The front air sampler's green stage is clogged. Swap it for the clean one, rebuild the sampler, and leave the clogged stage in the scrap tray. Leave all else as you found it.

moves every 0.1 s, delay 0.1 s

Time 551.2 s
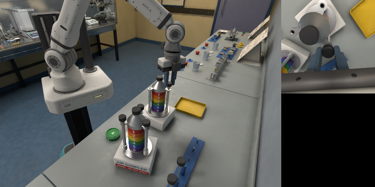C534 R533595409500600500582500557025e457487426

R500500500500444500500
R500500500500463499500
hold
R500499500500497500500
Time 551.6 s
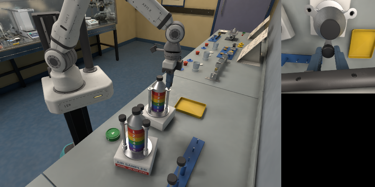C534 R533596409500600500541500591025e457487426

hold
hold
R499488500
R499476500
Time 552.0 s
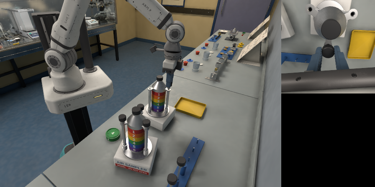C534 R534594409500600500541501591025e457487426

R500464500
R500459500
R500456500
R500455500
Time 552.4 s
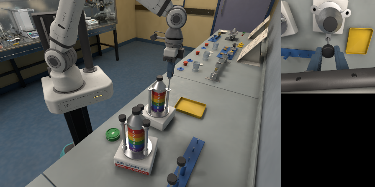C534 R534579409500600499541500591025e450483428

R500455500
R500455500501502500500
R500453499501512500500
R501450496500525500500
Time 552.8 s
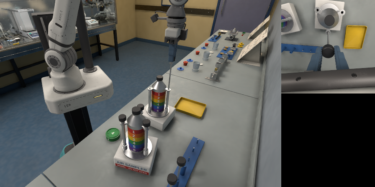C534 R533560408500600500547500589025e445480428

R501453490500536501500
R502461483500543501500
R503475475500546500500
R503489469500547500500
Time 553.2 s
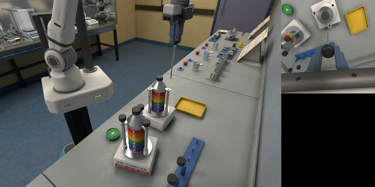C534 R534544402500600500587500550025e445480427

R503502463500547501500
R504511458500547501500
R505520453499546500500
R505527449499545500500
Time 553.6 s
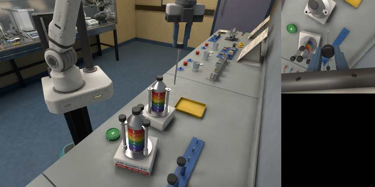C534 R535547386500600500599500486025e449484420

R504531449500544500500
R504533450500543500500
R504533452499544500500
R504533453499545500500
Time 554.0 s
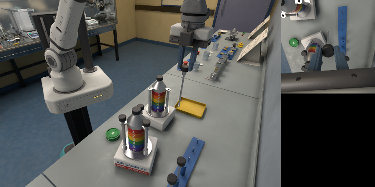C534 R537561365500600500573500432025e456490410

R505533453500545500500
R505534453500544500500
R504535453500543500500
R503536456499542500500
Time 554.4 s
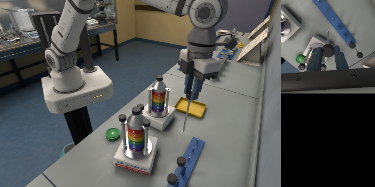C534 R539574346500600501519501402025e463500398

R503534465499542500500
R502529476499539500500
R501521488500529500500
R500514496500517500500
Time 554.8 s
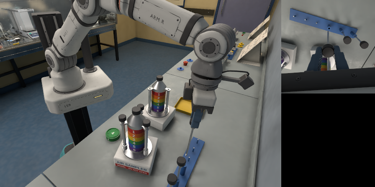C534 R539587335500600500468500405025e467509390

R500507500
hold
R500500501500500500500
R500499500
hold
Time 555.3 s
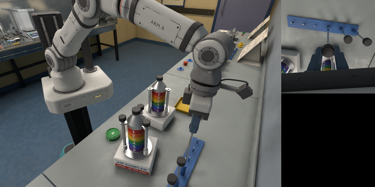C534 R540589335500600500462500407025e468509390

R500503500
R500511500
R500517500
R500517500
R499514500
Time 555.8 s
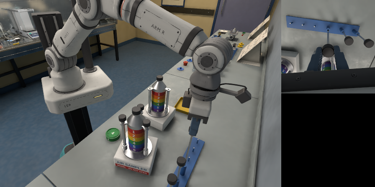C534 R540593335500600500462500407025e469511389

R499513500
R500516501
R500521500
R500525500
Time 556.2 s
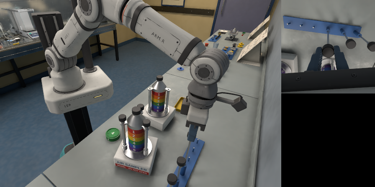C534 R540600335500600500462500407025e470513389

R500527500
R500524501
R500519501
R500511500
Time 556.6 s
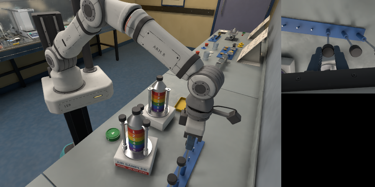C534 R540610335500600500462500407025e472516387

R500505500
hold
hold
R500500500
hold
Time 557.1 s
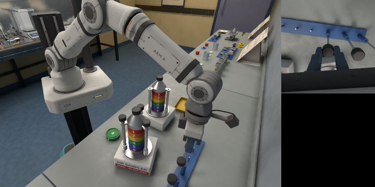C534 R540612335500600500462500407025e472516387

hold
R500500500
R500501500500500500540
R500502500500500500540
R499502500500500500540
R499501500500500500540
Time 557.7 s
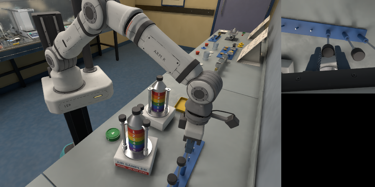C534 R540612335500600500462500407037e472517387

R500500500500500500540
R500500500500500500532
hold
hold
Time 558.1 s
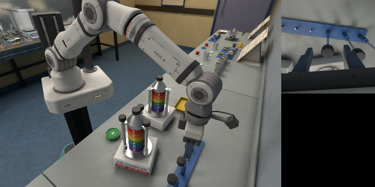C534 R540612335500600500462500407073e472517387

hold
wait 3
R500499500
hold
R500495501
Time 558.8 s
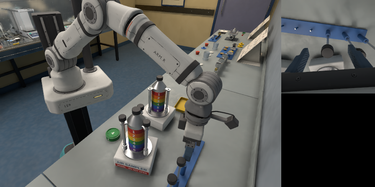C534 R540612335500600500462500407083e472517387

R500484501500501500500
R498472507500502500500
R495461521500503500500
R492460537500504500500
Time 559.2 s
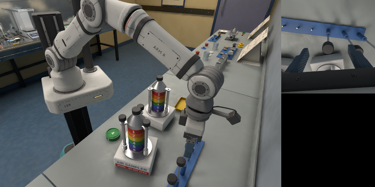C534 R539605337500600500460500408083e469511390

R490465551500504500500
R488473557500504500500
R487478561500504500500
R487479562500504500500
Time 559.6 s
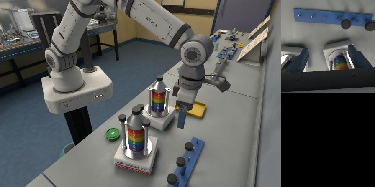C534 R535592357500600500455500411083e461495404

R486480562501504501500
R486481562501504501500
R487483562501504500500
R487485563500504500500
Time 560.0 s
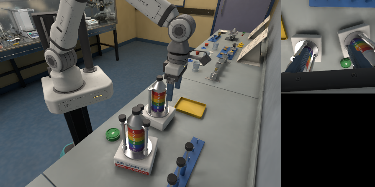C534 R530584382500600500450500413083e452485418

R486488563501505500500
R487493561501505501500
R489502553501504501500
R492510541500503500500
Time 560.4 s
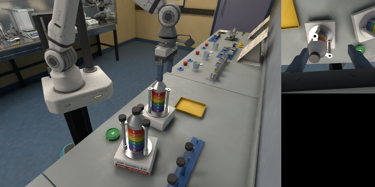C534 R525580407500600500445500417083e444480428

R495515524501502500500
R498513510501502500500
R500508502
hold
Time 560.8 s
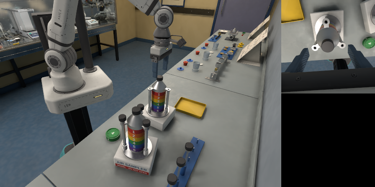C534 R523585416500600500442500418083e444480430

hold
hold
R500508500500499500500
R499517501
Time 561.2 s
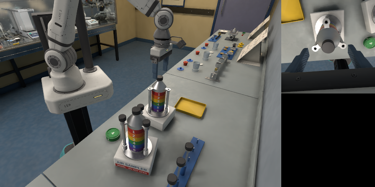C534 R523585416500600500442500418083e445480430

R499526501500499500500
R500528500
R500530500
R500528500
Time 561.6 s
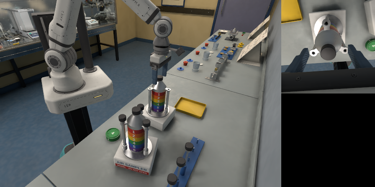C534 R523596416500600500443500418083e450483429

R500522500
R499515500
R499508500
hold
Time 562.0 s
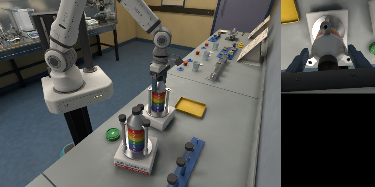C534 R523604416500600500443500418083e454485429

hold
hold
R500499500500500500483
hold
hold
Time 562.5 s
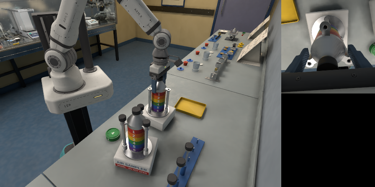C534 R523604416500600500443500418077e454485429

hold
hold
R500500500500500500494
R500494500
R500482501
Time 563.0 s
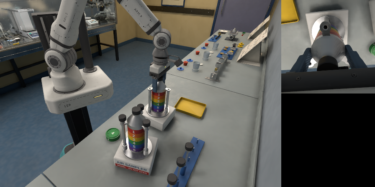C534 R523604416500600500443500418070e453484429

R501472510
R502468526
R503475543
R504486556
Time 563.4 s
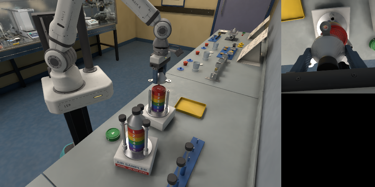C534 R524593425500600500443500418069e448481433

R504501560
R504516560
R504531553
R503544544
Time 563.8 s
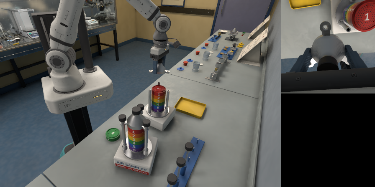C534 R526598449500600500443500418069e452483442

R502553535
R502558527
R501561521500500500500
R501563516
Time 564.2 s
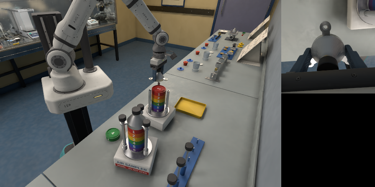C534 R527620461500600500443500418069e465493449

R500560511
R500553506
R500541503
R500529501
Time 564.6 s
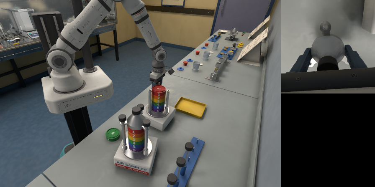C534 R527642464500600500443500418069e478505454

R500516500
hold
R500501499
hold
